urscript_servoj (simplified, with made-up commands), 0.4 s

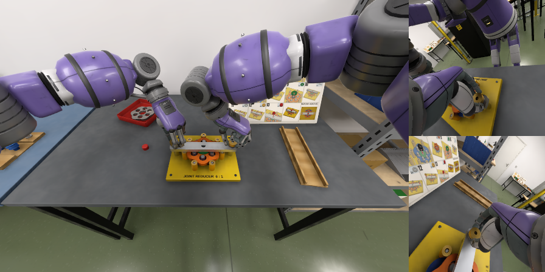R joints 138 12 -117 92 101 -104 169, 486 -93 84, 0 0 -100, -11 -99 0, 20, tips 13 30 123, 23 66 125, 5 63 124, -10 43 56. L joints 120 34 -95 78 129 -88 -94, 488 103 85, -1 -1 -100, 72 69 -1, 21, tips 14 -28 124, 23 -64 125, 6 -65 125, -10 -43 56. Torso joints 386. Base. Head 0 45. Camera 181 0 418, 71 0 -71, 0 -100 0
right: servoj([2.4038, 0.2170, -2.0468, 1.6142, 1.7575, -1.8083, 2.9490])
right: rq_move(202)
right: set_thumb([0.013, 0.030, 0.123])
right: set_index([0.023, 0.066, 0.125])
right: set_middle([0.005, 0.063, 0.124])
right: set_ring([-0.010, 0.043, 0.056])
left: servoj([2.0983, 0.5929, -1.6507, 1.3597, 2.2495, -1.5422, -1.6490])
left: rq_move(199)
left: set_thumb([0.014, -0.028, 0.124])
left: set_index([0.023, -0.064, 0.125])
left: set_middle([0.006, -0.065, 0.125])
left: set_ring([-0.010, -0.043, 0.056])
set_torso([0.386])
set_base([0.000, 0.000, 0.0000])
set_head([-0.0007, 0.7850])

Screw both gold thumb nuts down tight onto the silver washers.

right: servoj([2.4023, 0.2141, -2.0486, 1.6020, 1.7536, -1.8110, 2.9378])
right: rq_move(235)
right: set_thumb([0.013, 0.029, 0.123])
right: set_index([0.023, 0.067, 0.125])
right: set_ring([-0.010, 0.042, 0.056])
left: servoj([2.1011, 0.5964, -1.6520, 1.3691, 2.2430, -1.5345, -1.6420])
left: rq_move(198)
left: set_thumb([0.014, -0.027, 0.124])
left: set_index([0.023, -0.065, 0.125])
left: set_middle([0.006, -0.066, 0.125])
set_base([0.000, 0.000, -0.0001])
set_head([0.0014, 0.7839])
